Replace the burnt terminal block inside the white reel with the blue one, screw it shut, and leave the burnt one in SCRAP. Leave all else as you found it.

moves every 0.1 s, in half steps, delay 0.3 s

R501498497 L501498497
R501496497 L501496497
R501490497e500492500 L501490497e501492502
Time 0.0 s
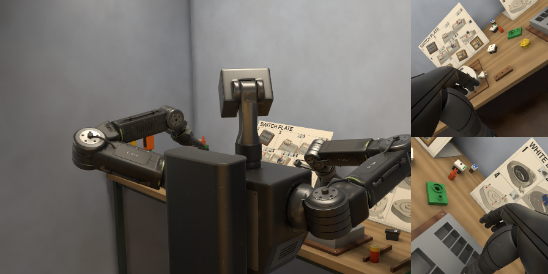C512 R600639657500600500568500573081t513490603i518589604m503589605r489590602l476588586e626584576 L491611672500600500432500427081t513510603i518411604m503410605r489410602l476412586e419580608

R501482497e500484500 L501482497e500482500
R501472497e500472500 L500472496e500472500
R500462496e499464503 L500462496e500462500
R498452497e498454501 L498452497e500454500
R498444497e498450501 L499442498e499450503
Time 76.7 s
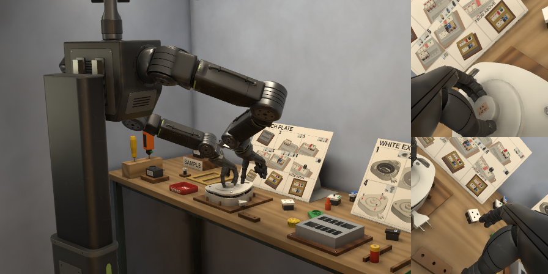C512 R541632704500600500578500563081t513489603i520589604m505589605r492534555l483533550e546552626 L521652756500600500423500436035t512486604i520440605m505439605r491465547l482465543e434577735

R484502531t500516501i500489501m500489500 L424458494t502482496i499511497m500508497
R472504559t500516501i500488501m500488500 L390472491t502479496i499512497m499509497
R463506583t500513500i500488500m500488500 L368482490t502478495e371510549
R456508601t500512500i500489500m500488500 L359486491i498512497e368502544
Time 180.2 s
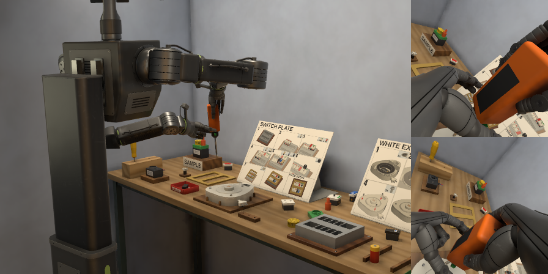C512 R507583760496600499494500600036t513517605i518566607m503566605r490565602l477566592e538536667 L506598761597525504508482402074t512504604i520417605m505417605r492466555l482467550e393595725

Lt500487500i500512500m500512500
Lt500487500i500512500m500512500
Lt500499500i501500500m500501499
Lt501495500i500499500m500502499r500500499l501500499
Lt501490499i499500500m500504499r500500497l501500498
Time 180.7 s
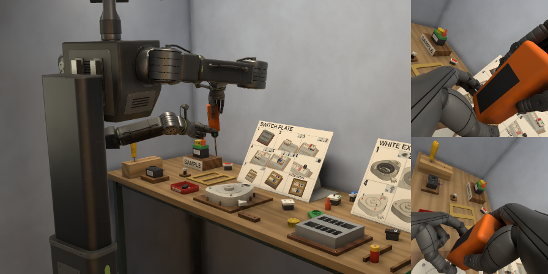C512 R507583760496600499494501600036t513517605i517567607m503566605r490565602l477566592e538536667 L506598761597525504509482402052t512492604i520429605m505426606r492466555l482467550e393595725

Lt501488499i499504500m500507499
Lt501487499i500506500m500510499l501500498
Lt501488498i500506499m500512498r500500498l500500498
Lt501487498i500507499m500508499r500500498
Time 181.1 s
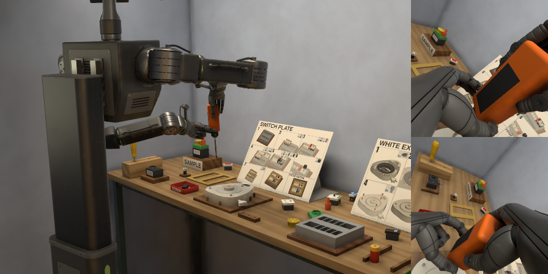C512 R507583760496600499494501600036t512517605i517567607m503566605r490565602l477566592e538536667 L506598761597525504508482402048t513489604i520432605m505426605r492466554l482467549e393595725

Lt501487498i499508499r500500498l500500498
Lt501486498r500500498
Li500506499r500500498l500499498
Lt502490499i500504500m500503500r499500498
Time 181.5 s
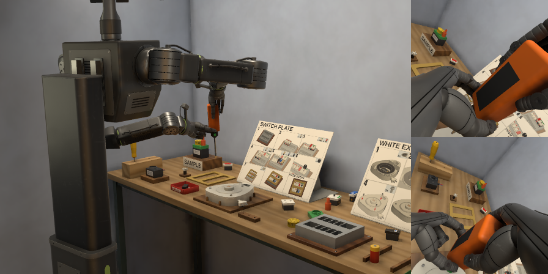C512 R507583760496600500494500600036t512517605i517567607m503566605r490565602l477566592e538536667 L506598761597525504508482402039t512486604i520436605m506433604r492467551l482467546e393596725

Lr499499498l500499498
Lt501495500i500502500m500502500r500499500l501500500
Lt499500500i499500500m500500499r501500501l500501501
Lt500501500i500499500m500499500
Lt500501500i500498500m500498500
Lt500501500i500497500m500497500
Lt500502500i500497500m500497500
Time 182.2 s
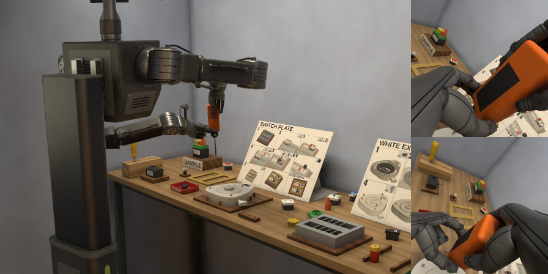C512 R507583760496600500494500600036t512517605i517567607m503566605r490565602l477566592e538536667 L506598761597525504508482402040t512487605i520436606m506433605r492466549l482466544e393596725

Lt500509500i500491500m500492500r499500502l500500501
Lt501515499i500486499m500487500r499500503l501501502
Lt501511500i500488500m500490501
Lm500495500l500500501
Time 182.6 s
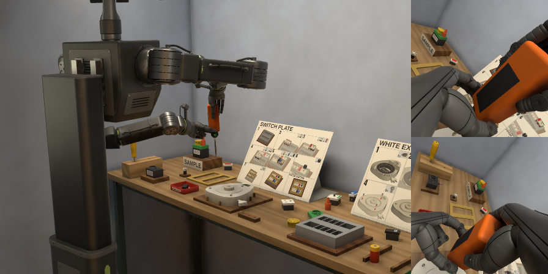C512 R507583760496600499494500600036t512517605i517567607m503566605r490565602l477566592e538536667 L506598761597525504509482402045t512490605i519433606m506430605r493466549l482467545e393595725

Lr500500502l500500502
hold
L488494496r500500502
L469490495l500500501
R497496507500498500500 L444484496r500500501e448492510
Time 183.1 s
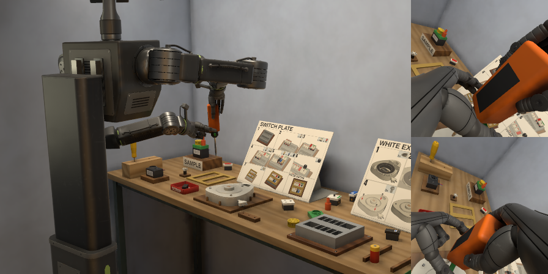C512 R507583760496600499494500600036t512517605i517567607m503566605r490565602l477566592e538536667 L506598761597525504509482402071t513502605i520419606m506419605r492467553l482468547e393595725

R497496523500494500500 L420480494r500500501e424486513
R495496543500488500500 L403478493507500500500l500499501
R494496557500484500500 L393480489517500501500
R494496560500484500500 L400484485526500501500
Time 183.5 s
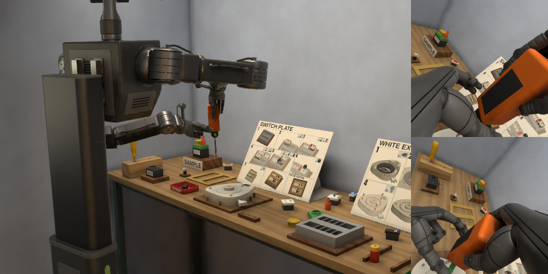C512 R507583760496600499494500600036t512517605i517567607m503566605r490565602l477566592e538536667 L502597761597525504509482402071t513502605i520419606m506419605r492467554l482468549e389595725

R495496554502486499500 L415488483532502502500
R498496536502490499500 L436492482532500502500e435488476
R500496519502494499500 L454496486526500501500
L471498487519500500500
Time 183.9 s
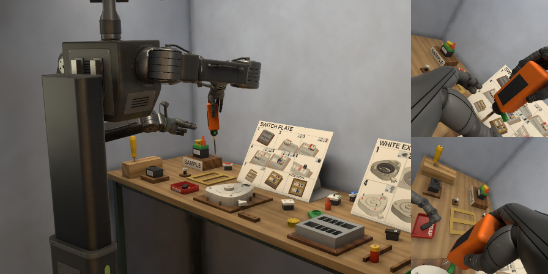C512 R506583769496600498486501599036t512517605i517567607m503566605r490565602l477566592e532536675 L485594760596526506509489401071t513502605i520419606m506419605r492467555l482467550e372592725

R501496497
L494498494
L498500497502500499500
hold
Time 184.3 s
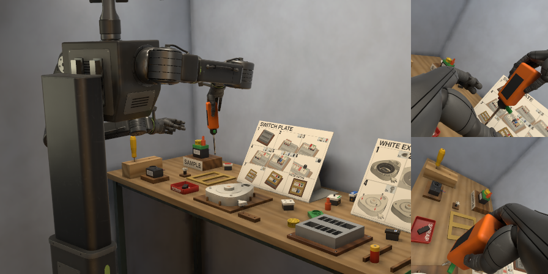C512 R506583774496600498481501598036t512517605i517567607m503566605r490565602l477566592e528537679 L476593758596526509509504400071t513502605i520419606m506419605r492467555l482467550e362590721

hold
hold
B505503505
B513509514
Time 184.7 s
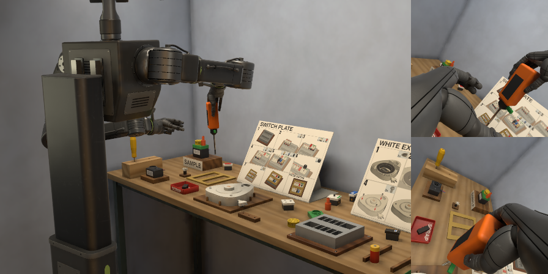C512 R506583774496600499481501598036t512517605i517567607m503566605r490565602l477566592e528537679 L475593758596525510508507401071t513502605i520419606m506419605r492467555l482467550e361590720

B522515524
B530521533
B538526541
B544531548
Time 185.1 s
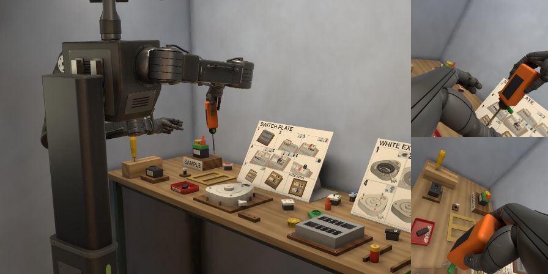C512 R505582776496600499480500598036t512517605i517567607m503566605r490565602l477566592e528537684 L474593759596525511509507401071t513502605i520419606m506419605r492467555l482467550e360591722

B548535553
B550537556
B551538558
Rt500532488i500495500r500494499 B551538558
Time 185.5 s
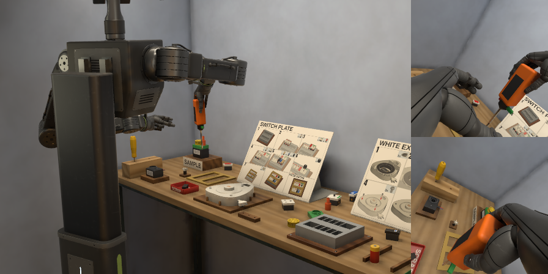C512 R489583806496600498468501595036t512517605i517567607m503566605r490565602l477566592e523537714 L461593785594525523522507403071t513502605i520419606m506419605r492467555l482467550e353591733

B550536556
B546533551
B541530545
B534525538
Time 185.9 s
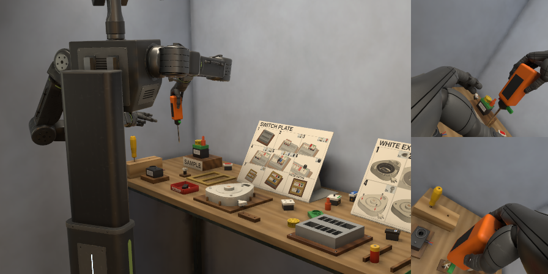C512 R465583837497600498455501589036t512517605i517567607m503566605r489565602l477566592e511537757 L440593813590525536536507407071t513502605i520419606m506419605r492467555l482467550e339590746

B527519530
B518512520
B509506510
hold
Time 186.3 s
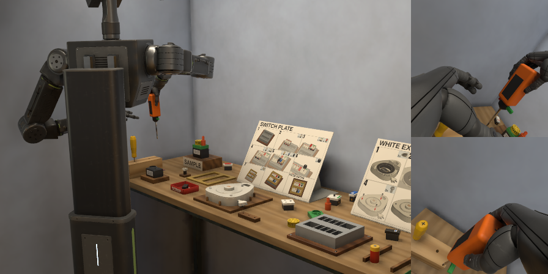C512 R435583868497600497441501581036t513517605i517567607m503566605r489565602l477566592e496537790 L414593839583525550550507414071t513502605i520419606m506419605r492467555l482467550e327590756

hold
hold
hold
hold
